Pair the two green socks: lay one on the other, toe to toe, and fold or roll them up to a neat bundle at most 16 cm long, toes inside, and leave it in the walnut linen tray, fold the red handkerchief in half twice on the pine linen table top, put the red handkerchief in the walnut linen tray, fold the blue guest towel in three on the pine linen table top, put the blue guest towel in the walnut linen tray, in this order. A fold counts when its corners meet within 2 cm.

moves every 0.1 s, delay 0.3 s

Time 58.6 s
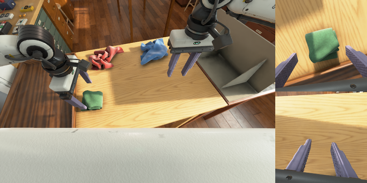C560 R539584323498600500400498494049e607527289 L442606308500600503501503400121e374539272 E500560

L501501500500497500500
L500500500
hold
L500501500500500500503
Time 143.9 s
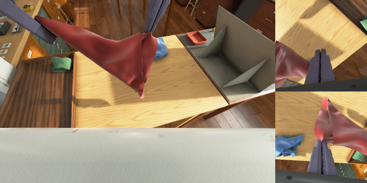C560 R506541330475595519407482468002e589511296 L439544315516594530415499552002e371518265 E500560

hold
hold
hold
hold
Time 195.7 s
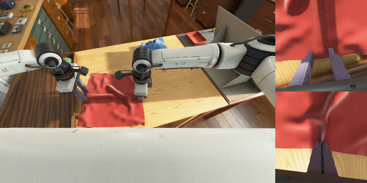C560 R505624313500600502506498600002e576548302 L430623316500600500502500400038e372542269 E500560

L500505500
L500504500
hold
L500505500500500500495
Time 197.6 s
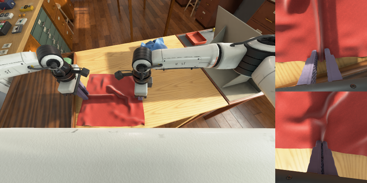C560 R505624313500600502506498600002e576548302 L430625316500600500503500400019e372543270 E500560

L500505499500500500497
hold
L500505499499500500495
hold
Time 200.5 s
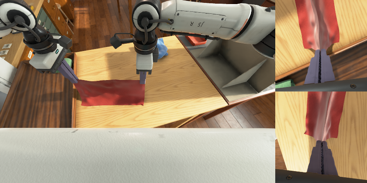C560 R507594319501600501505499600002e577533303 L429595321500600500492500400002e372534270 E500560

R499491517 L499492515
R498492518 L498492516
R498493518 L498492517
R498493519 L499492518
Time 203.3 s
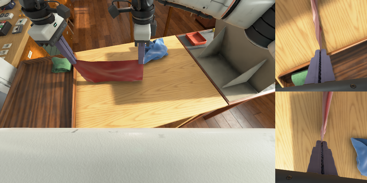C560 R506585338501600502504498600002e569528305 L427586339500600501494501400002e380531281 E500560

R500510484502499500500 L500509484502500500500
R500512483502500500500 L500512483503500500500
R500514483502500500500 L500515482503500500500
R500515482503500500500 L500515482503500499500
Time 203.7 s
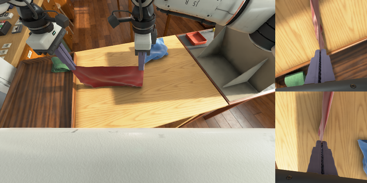C560 R506588331501600503503497600002e573529304 L427589332500600501494501400002e377531276 E500560

R499515481503500500500 L500515482502500499500
R499516481503500500500 L500516482503500500500
R500517483503500500500 L500517482503500500500
R501518483503500500500 L500517482503500500500
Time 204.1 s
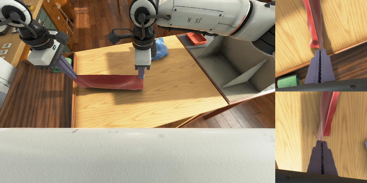C560 R506594323501600508503492600002e576532304 L427595324500600506494506400002e372533270 E500560

R501519483503500500500 L500517482503500500500
R501519483503500500500 L500518483503500500500
R501518483503500500500 L500518483503500500500
R501517484503500500500 L500517484504500499500
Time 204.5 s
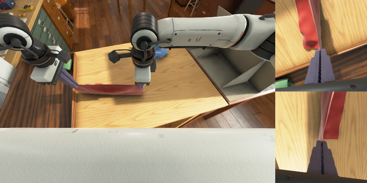C560 R506602315501599513503487599002e577535303 L427602316500599511494511401002e368535263 E500560

R500517484503500500500 L500518486504500499500
R499516486503500500500e496504501 L500518487503500500500
R499516488503500500500 L500517487503500500500
R500516489503500500500 L500516488503500500500e497499491
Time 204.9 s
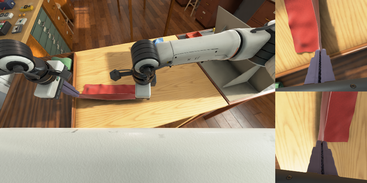C560 R506610308501598518503482598002e578539303 L427610309500599516494516402002e365537256 E500560

R501516489503500500500 L500515489503500500500
R501516489503500500500 L500515490503500500500
R501515490503500500500 L500515490502500500500
R500512492503500500500 L500512492502500500500
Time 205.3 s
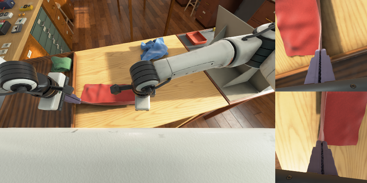C560 R506616303501597522503478597002e576541303 L427617303500598521494521402002e364538251 E500560

R499509494503500500500 L501509494503500500500
R500507495 L500505496
hold
hold
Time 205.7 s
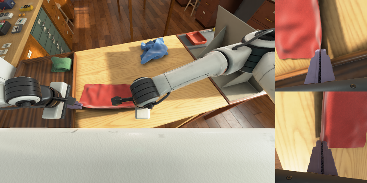C560 R506621299501596528503472596002e574545303 L427623299500597525494525403002e363539248 E500560

R500500500
R500500500500500500515 L500500501500500500514
R500500500500500500508 L500500501500500500508
hold
hold
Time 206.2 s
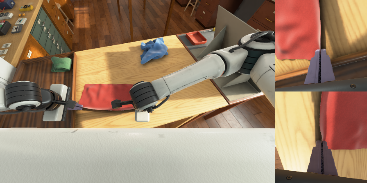C560 R506623298501596528503472596002e573546303 L427624299500597526494526404002e363539247 E500560

hold
L501500500
R500500500500500500510 L501500500500500500510
hold
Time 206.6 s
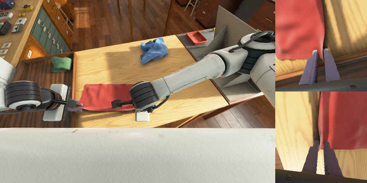C560 R506623298501596528503472596010e573546303 L427624299500597526494526404010e363539247 E500560

R500499501
hold
R500500500
hold
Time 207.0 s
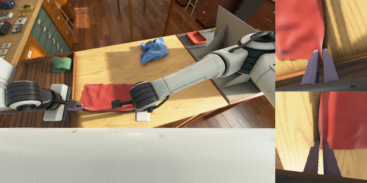C560 R506623298501596528503472596010e573546303 L427624299500597526494526404010e363539248 E500560

R500500500500500500510 L500500500500500500510
L500499500
hold
hold
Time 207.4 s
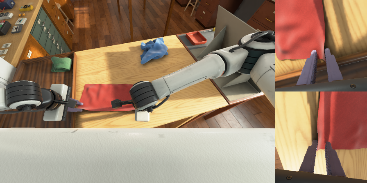C560 R506623298501596528503472596020e573546303 L427624299500597526494526404020e363539248 E500560

R500499500499500500500 L500499500
R500493499496500500500 L500493500496500500500
R500486498492500500500 L501485500492500500500
R500482497490500500500 L501482501489500500500
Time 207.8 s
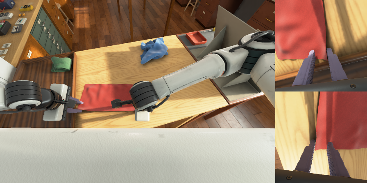C560 R506623298501596528503472596030e573546303 L427623299500597526494526404030e363539248 E500560

R500482498490500500500 L501483501490500500500
R500489498494500500500 L501489500494500500500
R500497499498500500500
hold
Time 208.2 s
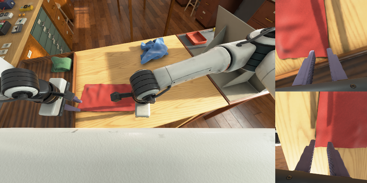C560 R506618297501598518503482598030e575543303 L427618299500599516494516401030e364538251 E500560

R500500500
R501499501500499500505 L501500500500502500505
R505495502499496500500 L504495502499508501500
R509490504498493500504 L508490504498514501504
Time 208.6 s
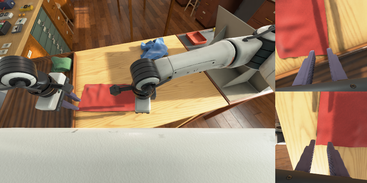C560 R506615297501599512503488599030e576542303 L428615299500599511495511401030e364538253 E500560

R513487507497491499500 L511487505497517501500
R515485508497491499500 L513485505497517501500
R517483509497491499500 L514483505497517501500
R519482510497491499504 L516482506497517501504
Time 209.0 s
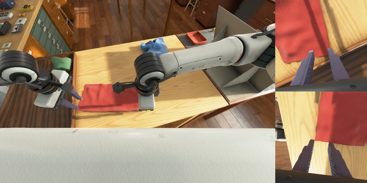C560 R508612299500599510495490599035e579540302 L430612300501600508480508402035e365537255 E500560

R519482512497491500500 L517483507497517501500
R519482512497491500506 L517485507498518501506
R519485511497491499500 L516487507498517501500
R519488511498491499500 L514490507497517501500
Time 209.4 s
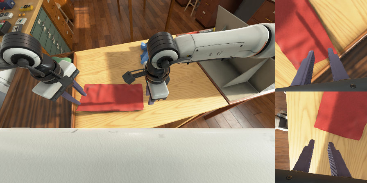C560 R516604303500600506482494598035e587536300 L437605302501600504455504411034e369536264 E500560

R518492511498490499500 L514494508498517500500
R518493511499489500500 L514496508500517500500
R519493510500489500500 L515496507500517500500
R520493511501489499500 L517495507500517500500
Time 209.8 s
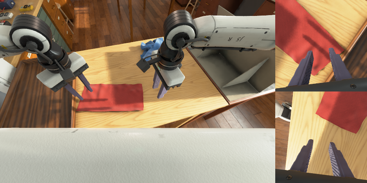C560 R524598309500600502468498595040e595532296 L443600305500600500433500426040e374535273 E500560

R519494512500489499500 L517497507500517500500
R518494513500489500500 L516498508500516500500
R518494514500488500500 L516498508500516500500
R519495514500488500500 L517498507500517499500e512496512
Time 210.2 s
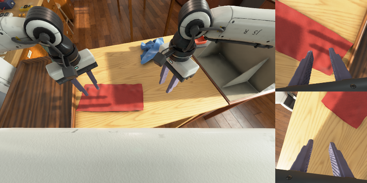C560 R532595314500600502452498588040e601531293 L450598308500600500416500446040e379534280 E500560

R519495513500489500500 L516498507500517499500
R517496511500489500500 L515498506501517500500
R515497510500489499500 L513498506501517500500
R513496509500489499500 L512498506500517500500
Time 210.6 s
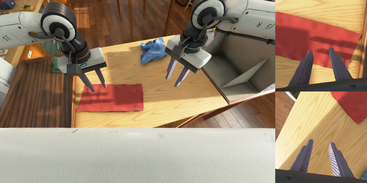C560 R540593320499600501437498578040e606531289 L457598312500600499405500469040e386534286 E500560

R511496508500489500500 L510499505500517500500
R510498506500489500500 L508500503500515500500
R506499504 L504500502500509500500
R502500501501498500500
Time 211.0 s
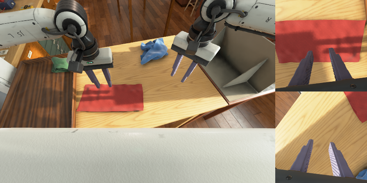C560 R546592325499600501425499566040e609530286 L462597314500600500400500494040e391534291 E500560

R500500500 L500500500
hold
R499500500500502500500
R496500499499508500500 L500502502498500500500
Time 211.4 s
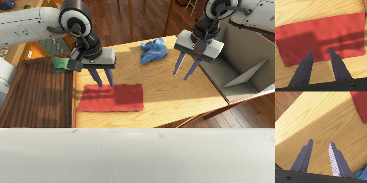C560 R548591326499600502420498559040e611530285 L464597315500600500400500506040e393534292 E500560

R492500497499513500500 L500504504495500500500
R489501496500516501500 L500505505494500500500
R488502495500517501500 L500506506495500500500
R487502494500517501500 L500506507495500500500
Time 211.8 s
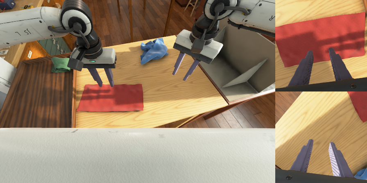C560 R547591326499600501425498566040e610530286 L464597315500600498400500506040e393534292 E500560

R486503494500517501500 L500506509495500500500
R485503494500517501500e493496505 L500507510494500500500
R485502494499517501500 L500508510494500500500e510503506
R485502493499517501500 L499509511495500500500
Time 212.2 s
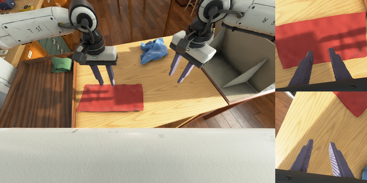C560 R542592323498600502444498583040e608531287 L464600319500599489400500506040e396536294 E500560

R484503492500517501500 L500509511495500500500
R483504492500517501500 L500510509495500500500
R482503493500517501500 L500508509495500500500
R482503493499517501500 L499508509495500500500
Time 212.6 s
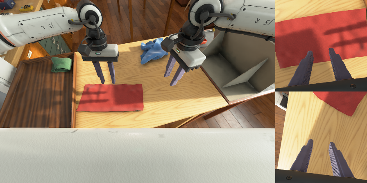C560 R536593319497600502467498594040e605529290 L464603323500598480400501506040e400537297 E500560

R482503492499517501500 L500508508495500500500
R481503492500517501500 L500508506495500500500
R481503493500517501500 L500506504495500500500
R480503493500517501500 L500505503495500500500
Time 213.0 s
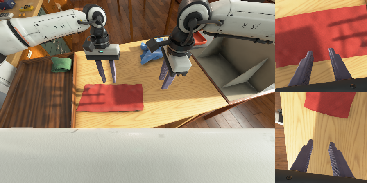C560 R528594315497600502493498600040e601530293 L464607327500596472400501505040e405539299 E500560

R480504493500517501500 L500506502495499500500
R478504493501517502500 L500506500
R477505493502517502500 L499505500
R475504492502518502500 L499504500
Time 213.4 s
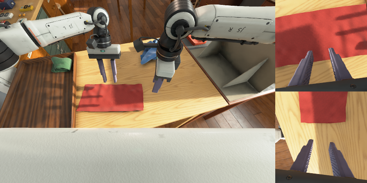C560 R520596312496600503519498598040e595530297 L464609329500593464400502505040e410542301 E500560

R472504491502518503500 L499504501
R470505492503518503500 L500504501
R470507492503518503500 L500504500
R469507491502518503500 L500505499
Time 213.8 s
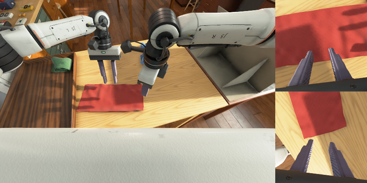C560 R509598307495600507544496590040e587531300 L463612329500593462400502505040e412543301 E500560

R469506490502518503500 L500505500
R469506491502518502500 L500505500
R469507492503518502500 L501504500
R470508492503518503500 L501504499
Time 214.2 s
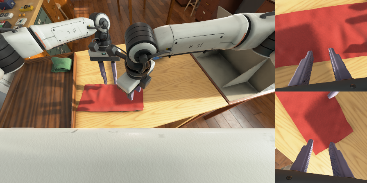C560 R495601303493599512567496574040e575533304 L463614329500593463400502505040e412544301 E500560

R472508492503518503500 L500503499
R475509493502518503500 L500503500
R478509494502517503500 L500503500
R481509496503517503500 L500504499
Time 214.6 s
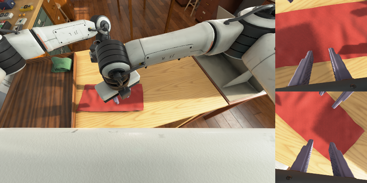C560 R481604299494598517585496553040e560535306 L464616329500593463400502505040e412545301 E500560

R484510497503517503500 L500503499
R487513498502515502500 L500503500
R490515499502513501500 L500503500
R492516500502511500500
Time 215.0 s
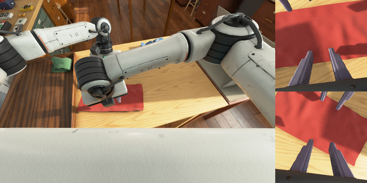C560 R471608296496597523596497529040e548538305 L464617329500593463400502505040e412546301 E500560

R493517501502511500500 L500502500
R494515502501511500500 L500502500
R495512501501510501500 L501502500
R497507500501506501500
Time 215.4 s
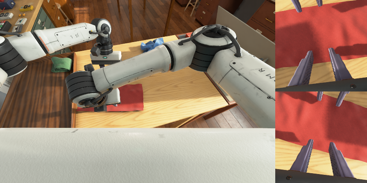C560 R467615295500597526600498509040e540542303 L463618329500593463400502505040e412546301 E500560

hold
hold
hold
R500503500 L499504499
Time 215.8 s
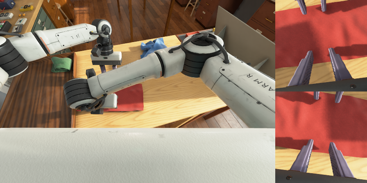C560 R464620296502596527600498497040e536546301 L464619329500593463400502505040e412546301 E500560

R499507499 L499507499
R499509498 L500508500
R499508498 L500508501
R499508498 L500508500
R499508498 L500508499
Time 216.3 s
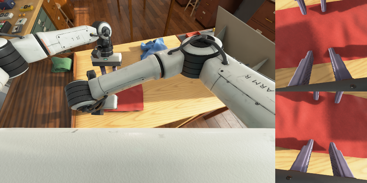C560 R464622295502596527600498497040e535547301 L464620329500593463400502505040e412547301 E500560

R499505499 L500505499
R500502499
hold
hold
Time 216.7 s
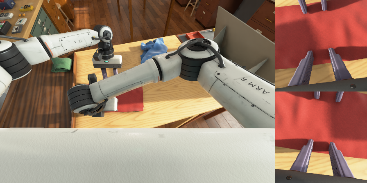C560 R464625295502596527600498497040e535548300 L464624329500593463400502505040e413549301 E500560

hold
R500503500 L500502500
R500503500500500500496 L500503500500500500496
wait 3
R501503500499500500495 L500503499500500500495
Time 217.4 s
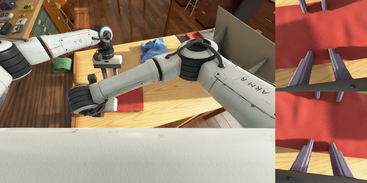C560 R464625295502596528600499497040e534548300 L464624329500593463400502505040e413549301 E500560

hold
hold
R500503500500500499496 L499502500499500500496
hold
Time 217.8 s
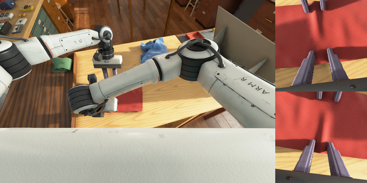C560 R464625295502596527600499497032e535548300 L464624329500593463400502505032e413549301 E500560

hold
hold
R501503500500500500495 L500503500500500500495
hold
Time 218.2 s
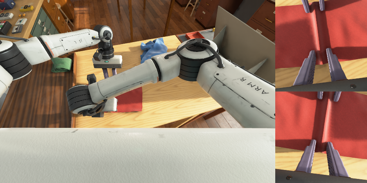C560 R463625295503596527600498497028e534548300 L464624329500593462400502505028e413549301 E500560

hold
R501503500499500500500
R501503500499500500495 L499503500500500500495
hold
hold
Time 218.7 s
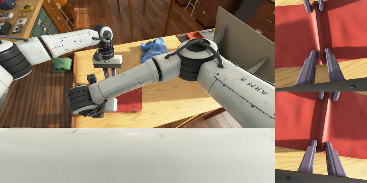C560 R463625295502596528600498497023e534548300 L464624329500593462400502505023e413549301 E500560

hold
R501503500500500500495 L500503500500500500495
hold
hold
hold
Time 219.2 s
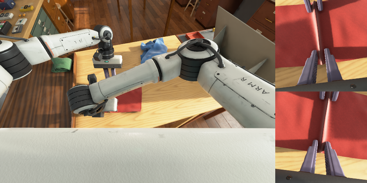C560 R464625295502596527600499497018e534548300 L464624329500593462400502505018e413549301 E500560

R501503500499500499496 L499503500500500500496
hold
L499503500500500500497
hold
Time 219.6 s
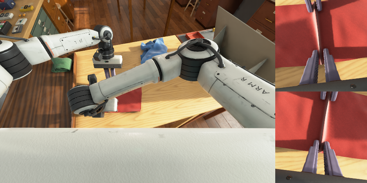C560 R464625295502596527600499497009e535548300 L464624329500593462400502505010e413549301 E500560

R500503500500500500497
hold
R501503500500500500504
hold
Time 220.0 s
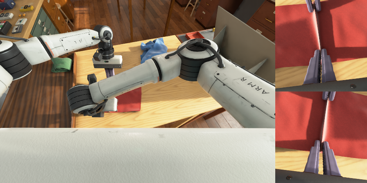C560 R464625295502596527600498497004e534548300 L464624329500593462400502505004e413549301 E500560

R501503500499500500495 L500503500500500500495
hold
hold
R500503500 L499503500
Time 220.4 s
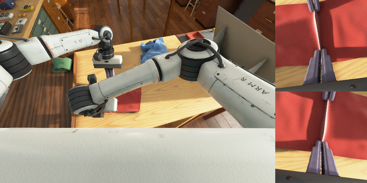C560 R464625295502596528600499497005e534548300 L464624329500593463400502505004e413549301 E500560

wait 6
R500499500 L499499500
R500494500 L499494500
R501489500500501500500 L499489500
R501486500 L500486500500501500500
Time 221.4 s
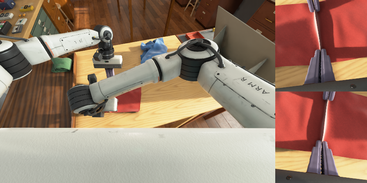C560 R464625295502596527600499497003e534549300 L464624329500593463400502505002e413549301 E500560

R500485500 L500485500
R501484501 L500484501
R500484500 L500484500
R500485499500500499500 L501484500
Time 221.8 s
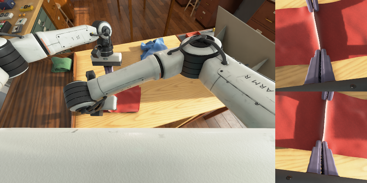C560 R464620295502596527600499497003e535547301 L463619329499593463400502506002e412547301 E500560

R500484500 L500484501
R500483501 L499484501
R501482501 L499483501500499500500
R500481502500499500500 L500482502
